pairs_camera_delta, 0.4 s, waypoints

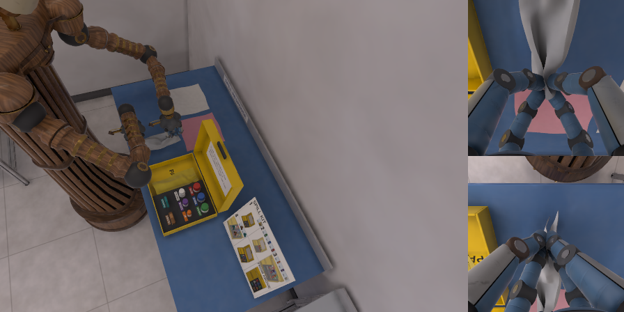R -569 -83 1636, -12 49 86, 36 -79 50, 5, tips 0 -10 183, 9 2 183, 2 14 181, -10 0 184. L -367 -144 1706, -4 46 88, -94 -33 13, 10, tips 0 16 176, 14 0 175, 0 -14 176, -14 1 176. Base. Camera 2392, 11 -49 -86

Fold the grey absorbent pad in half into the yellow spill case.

R: position x=+15 y=+0 z=-23 rotation rx=-0.1 ry=+0.0 rz=+0.0 grip=-5 thumb thumb_x=+0 thumb_y=+14 thumb_z=-7 index index_x=-16 index_y=-1 index_z=-9 middle middle_x=-1 middle_y=-14 middle_z=-8 ring ring_x=+18 ring_y=+0 ring_z=-9 | L: position x=+15 y=-4 z=-24 rotation rx=-0.1 ry=+0.8 rz=+0.4 grip=-3 thumb thumb_x=+0 thumb_y=-2 thumb_z=-1 index index_x=-1 index_y=+0 index_z=+0 middle middle_x=+0 middle_y=+2 middle_z=-1 ring ring_x=+1 ring_y=+0 ring_z=-1 | base forward=+0 left=+0 turn_left=+0.0
